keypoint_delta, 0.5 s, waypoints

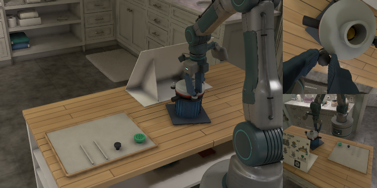R 246 641 1217, 11 99 9, 79 -14 60, 25. Camera 805, 1 48 88, 100 -2 0

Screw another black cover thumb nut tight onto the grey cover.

R502496502487502492513498507
